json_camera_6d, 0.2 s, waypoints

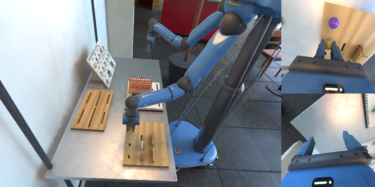R 85 -412 1470, -7 76 65, -33 59 -73, 94. L -61 220 976, -7 76 64, 100 6 4, 23. Base. Camera 872, 7 -76 -65
{"right": {"position": [0.085, -0.412, 1.470], "rotation": [0.940, 0.267, -0.210, -0.333, 0.594, -0.732], "gripper": 0.094}, "left": {"position": [-0.061, 0.220, 0.976], "rotation": [0.011, -0.643, 0.765, 0.997, 0.064, 0.039], "gripper": 0.023}, "base": [0.000, 0.000, 0.000]}

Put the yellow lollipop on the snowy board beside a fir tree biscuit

{"right": {"position": [0.085, -0.412, 1.471], "rotation": [0.940, 0.267, -0.210, -0.332, 0.595, -0.732], "gripper": 0.094}, "left": {"position": [-0.060, 0.208, 0.966], "rotation": [0.005, -0.650, 0.760, 0.997, 0.059, 0.044], "gripper": 0.000}, "base": [0.000, 0.000, 0.000]}
